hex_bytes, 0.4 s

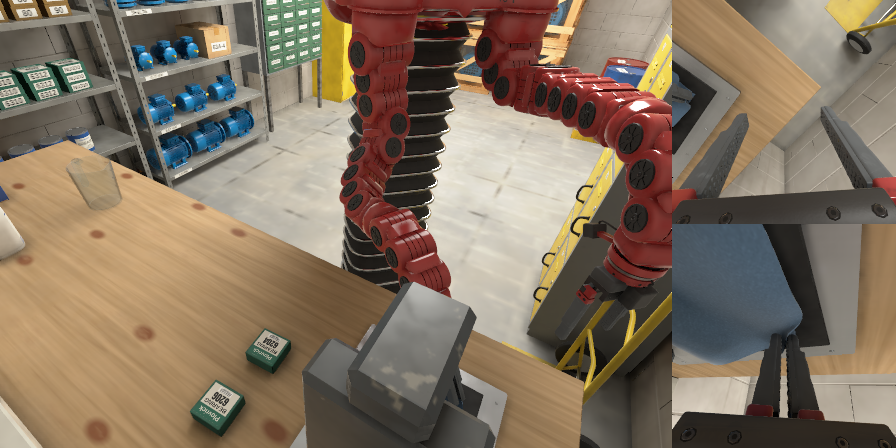R 242 658 324, 30 80 -52, 84 3 53, 5. L 444 505 371, 0 100 0, 98 0 22, 80. Camera 1583, 1 62 79, 100 -2 0

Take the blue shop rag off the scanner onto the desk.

7E58077E2800800800EAA800800800800800800000
